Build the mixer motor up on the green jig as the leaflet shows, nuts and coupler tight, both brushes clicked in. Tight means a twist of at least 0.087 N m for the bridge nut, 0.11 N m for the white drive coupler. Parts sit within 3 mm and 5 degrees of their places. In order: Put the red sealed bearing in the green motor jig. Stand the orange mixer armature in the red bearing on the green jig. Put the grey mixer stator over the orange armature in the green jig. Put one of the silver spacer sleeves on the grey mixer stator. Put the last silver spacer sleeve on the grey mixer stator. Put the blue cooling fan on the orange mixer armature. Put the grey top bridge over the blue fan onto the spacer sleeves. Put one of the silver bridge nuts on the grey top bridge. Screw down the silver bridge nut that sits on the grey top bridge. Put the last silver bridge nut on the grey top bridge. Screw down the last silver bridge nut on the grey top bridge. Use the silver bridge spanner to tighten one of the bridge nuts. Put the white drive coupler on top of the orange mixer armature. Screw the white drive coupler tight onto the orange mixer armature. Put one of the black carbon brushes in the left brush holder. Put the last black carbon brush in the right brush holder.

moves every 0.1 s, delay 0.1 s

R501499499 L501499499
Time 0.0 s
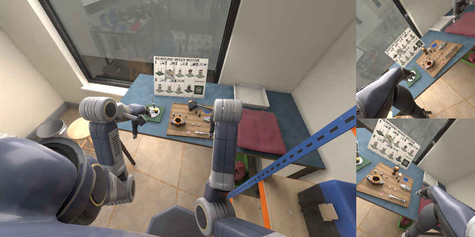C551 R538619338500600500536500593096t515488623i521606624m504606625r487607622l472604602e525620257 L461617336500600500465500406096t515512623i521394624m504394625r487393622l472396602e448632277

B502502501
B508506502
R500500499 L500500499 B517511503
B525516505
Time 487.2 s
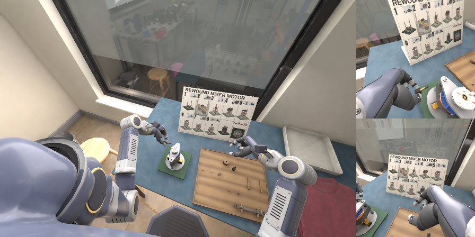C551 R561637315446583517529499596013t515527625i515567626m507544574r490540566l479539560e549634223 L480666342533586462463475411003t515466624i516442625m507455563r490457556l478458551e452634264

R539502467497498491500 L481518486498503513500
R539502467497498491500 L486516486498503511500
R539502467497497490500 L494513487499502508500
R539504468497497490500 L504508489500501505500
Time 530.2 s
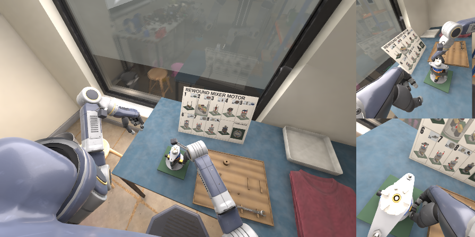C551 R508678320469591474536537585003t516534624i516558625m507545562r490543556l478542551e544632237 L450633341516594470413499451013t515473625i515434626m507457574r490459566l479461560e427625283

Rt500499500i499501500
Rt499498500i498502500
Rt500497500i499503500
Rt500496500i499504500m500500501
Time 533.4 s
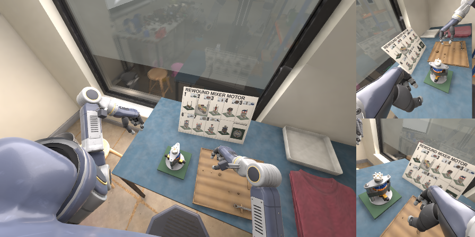C551 R539648307466594501502500600018t515524625i515570626m506543574r490541566l479539560e552633211 L450633342516594470413499451013t515473625i515434626m507457574r490459566l479461560e427625283

hold
hold
hold
hold
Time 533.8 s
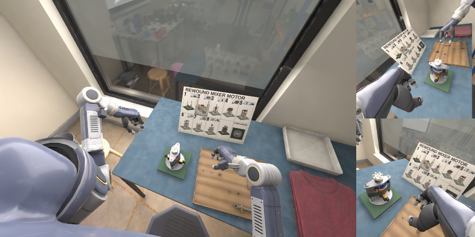C551 R539648307466594501502500600018t515524625i515570626m506543574r490541566l479539560e552633211 L450633342516594470413499451013t515473625i515434626m507457574r490459566l479461560e427625283

hold
hold
hold
hold
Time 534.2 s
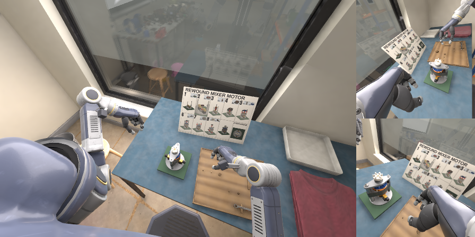C551 R539648307466594501502500600018t515524625i515570626m506543574r490541566l479539560e552633211 L450633342516594470413499451013t515473625i515434626m507457574r490459566l479461560e427625283

done
